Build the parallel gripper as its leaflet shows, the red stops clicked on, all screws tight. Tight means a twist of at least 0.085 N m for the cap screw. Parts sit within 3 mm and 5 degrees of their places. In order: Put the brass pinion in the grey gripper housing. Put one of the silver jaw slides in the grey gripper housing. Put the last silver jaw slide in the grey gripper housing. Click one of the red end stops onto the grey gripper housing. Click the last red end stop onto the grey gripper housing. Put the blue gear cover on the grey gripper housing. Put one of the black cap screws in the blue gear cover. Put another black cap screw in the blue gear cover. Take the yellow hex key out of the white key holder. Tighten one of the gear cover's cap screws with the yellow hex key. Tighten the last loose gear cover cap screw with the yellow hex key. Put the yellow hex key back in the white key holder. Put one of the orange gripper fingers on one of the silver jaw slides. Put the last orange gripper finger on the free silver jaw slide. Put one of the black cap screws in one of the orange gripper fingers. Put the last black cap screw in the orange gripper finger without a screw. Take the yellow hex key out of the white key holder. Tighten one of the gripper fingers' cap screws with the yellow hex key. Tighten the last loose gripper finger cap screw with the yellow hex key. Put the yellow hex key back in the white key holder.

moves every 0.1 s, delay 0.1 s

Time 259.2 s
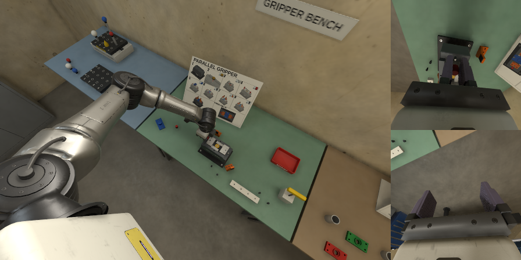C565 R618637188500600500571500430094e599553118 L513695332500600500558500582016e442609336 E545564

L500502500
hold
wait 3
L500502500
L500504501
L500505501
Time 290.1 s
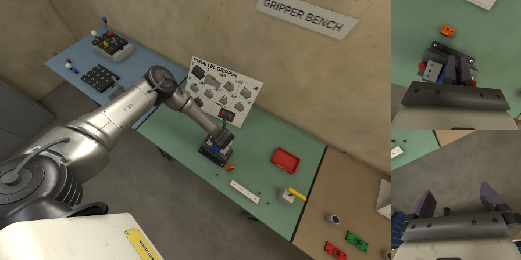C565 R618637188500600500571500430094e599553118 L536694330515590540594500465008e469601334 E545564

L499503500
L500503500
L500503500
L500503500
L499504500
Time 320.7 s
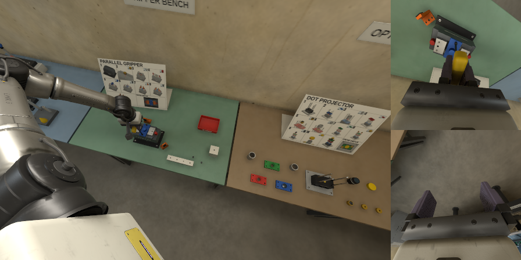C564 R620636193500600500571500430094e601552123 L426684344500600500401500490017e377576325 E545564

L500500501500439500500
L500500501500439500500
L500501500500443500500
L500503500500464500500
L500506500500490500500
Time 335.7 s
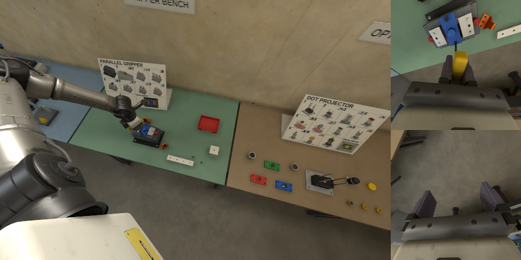C564 R620636193500600500571500430094e601552122 L426685344500600500578500437017e377576325 E545564

L500500500500439500500
L500500500500439500500
L500500500501439500500
L500500500501439500500
L500500499500439500500
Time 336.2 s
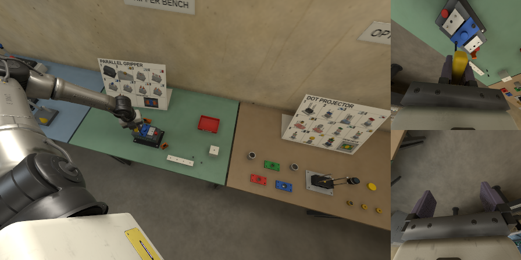C564 R620636193500600500571500430094e601552122 L426685344499600500591500542017e377577325 E545564

L499500500500439500500
L500500500500439500500
L500500500500439500500
L500500499500439500500
L501500499500439500500
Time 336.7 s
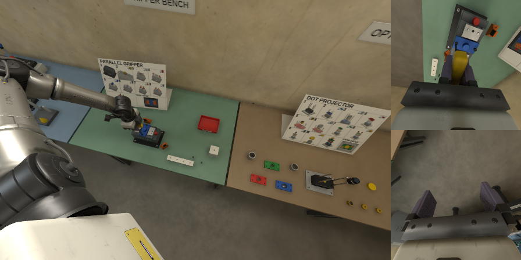C564 R620636193500600500571500430094e601552122 L426685344500600499501501600017e377577325 E545564

L501499500501439500500
L501500500501439500500
L500500500500439500500
L500500500500439500500
L500500500500439500500
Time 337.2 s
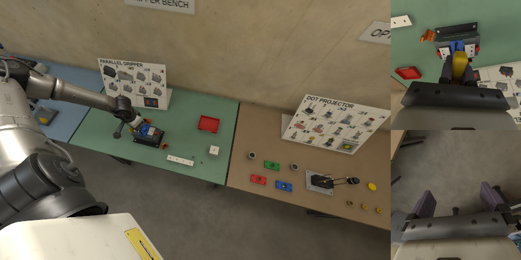C564 R620636193500600500571500430094e601552123 L426685344500600500410500544017e377577325 E545564

L500500500500439500500
L500500500500439500500
L500499501500439500500
L500500500500439500500
L500500500500439500500
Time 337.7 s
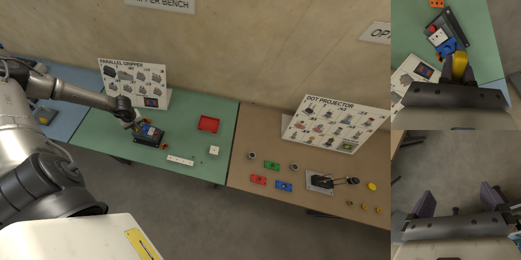C564 R620636193500600500571500430094e601552123 L426685344500600500421500438017e377577325 E545564

L500501500500443500500
L500503501500464500500
L501505500500491500500
L501504500500523500500
L500502499499547500500
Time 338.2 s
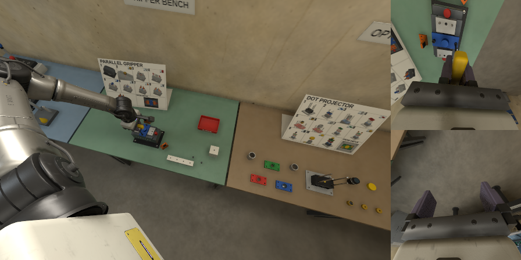C564 R620636193500600500571500430094e601552122 L426686344500600501469501405017e377578324 E545564

L500502499499559500500
L500502498500561500500
L500502498500561500500
L500502499500561499500
L500502499499561499500
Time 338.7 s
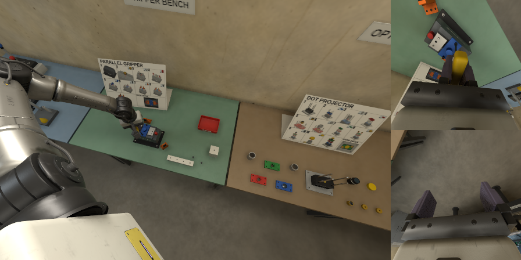C564 R620636193500600500571500430094e601552122 L426686344500600500402500481017e377578324 E545564

L500502499500562500500
L500502499500561500500
L500502499500561500500
L500502499499561499500
L500502499499561499500
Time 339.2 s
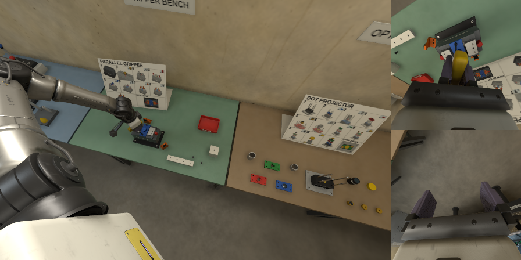C564 R620636193500600500571500430094e601552122 L426686344499600500440499580017e377578324 E545564

L501502499499561500500
L501502499500562500500
L501502499500562499500
L500502499499561499500
L501502499499561500500
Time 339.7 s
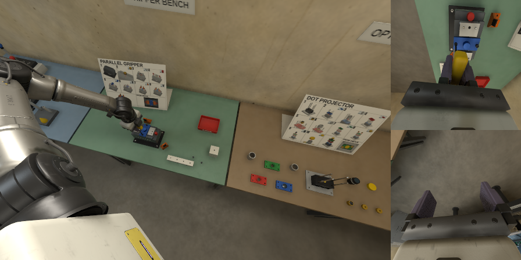C564 R620636193500600500571500430094e601552122 L426686345499600501547500588017e377578324 E545564

L501502499499561500500
L501502498499561500500
L500501498499561500500
L500501498499562500500
L500501499499562500500
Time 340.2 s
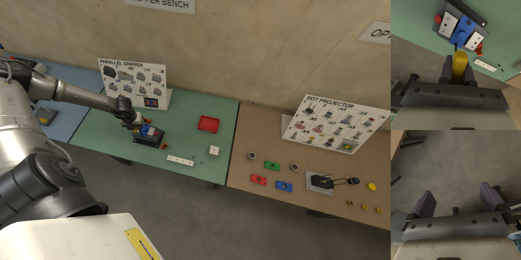C564 R620636193500600500571500430094e601552122 L426686345499600501600501496017e377578324 E545564

L501502499499561500500
L501502499499557500500
L500502499499536500500
hold
L500502498500502500500
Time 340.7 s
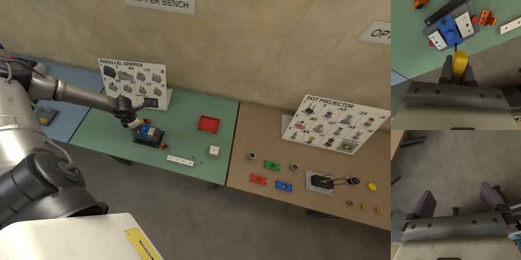C564 R620636193500600500571500430094e601552122 L426686345500600500561500421017e377578325 E545564

hold
hold
L500498499
L500495499499495500500
L500495499499474500500
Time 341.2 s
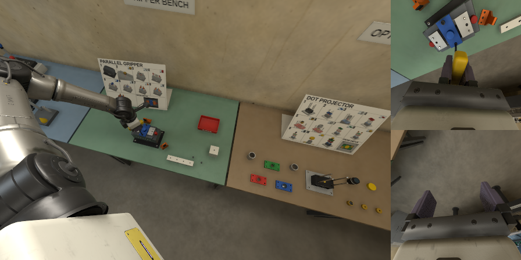C564 R620636193500600500571500430094e601552122 L426686344500600501560501420017e377578325 E545564

L500498500499452500500
L500500501500442500500
L499500500500440500500
L499500499500439500500
L500500499500439500500
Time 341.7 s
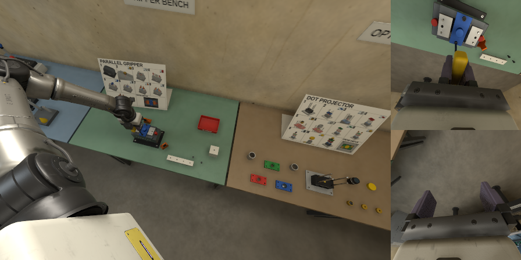C564 R620636193500600500571500430094e601552122 L426685344500600500600500499017e377577325 E545564

L500500500500439500500
L500500500500439500500
L500499500500439500500
L500499500500439500500
L500500500500439500500
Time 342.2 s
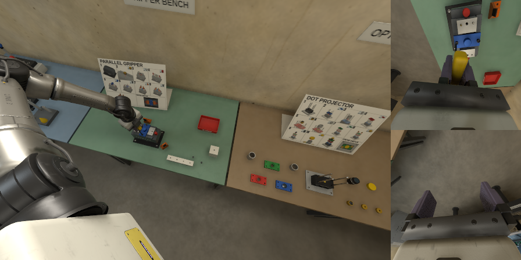C564 R620636193500600500571500430094e601552123 L426685344500600500544500590017e377577325 E545564

L500500500500439500500
L500500499500439500500
L500500500500439500500
L500500500500439500500
L501500500500439501500
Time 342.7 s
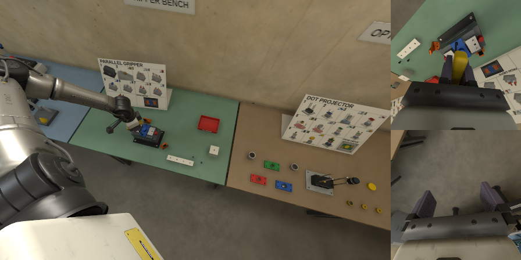C564 R620636193500600500571500430094e601552123 L426685344500600499438501579017e377576325 E545564

L501500500500439501500
L501500500500439500500
L500500500500439500500
L500500500500439500500
L500500500500439500500
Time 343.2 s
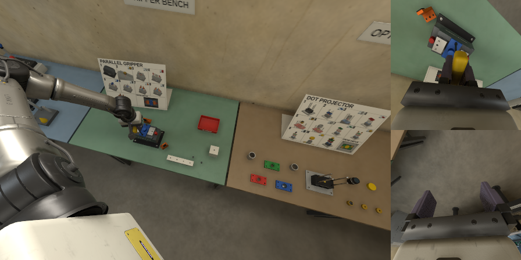C564 R620636193500600500571500430094e601552123 L426685344500600500402500478017e377577324 E545564

L500500500500439500500
L500500500500439500500
L500500500500444500500
L500500500500464500500
hold
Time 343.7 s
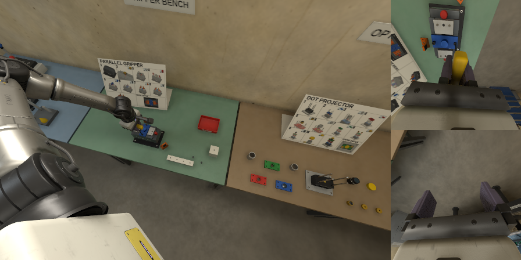C564 R620636193500600500571500430094e601552123 L426685344501600500471500404017e377577324 E545564

L500500500500498500500
hold
hold
L500503500
L500506500500504500500
L500505500500524500500
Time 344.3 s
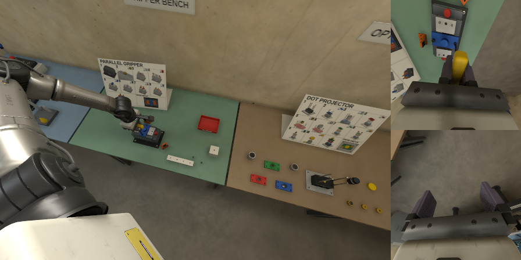C564 R620636193500600500571500430094e601552122 L426686344501600500475500403017e377577324 E545564

L500505499500547500500
L500505499501559500500
L500505499501561500500
L501505499501562500500
L501505499500562499500
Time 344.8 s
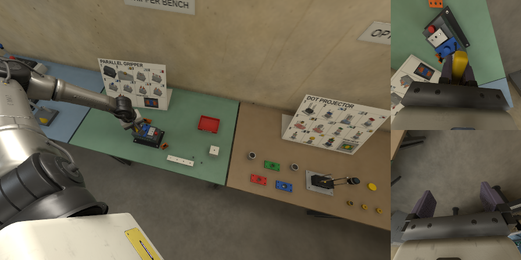C564 R620636193500600500571500430094e601552122 L426686344500600499409499459017e377578324 E545564

L501505499500562499500
L501505499500562499500
L501505498500561499500
L501505498500561499500
L501505498500562499500
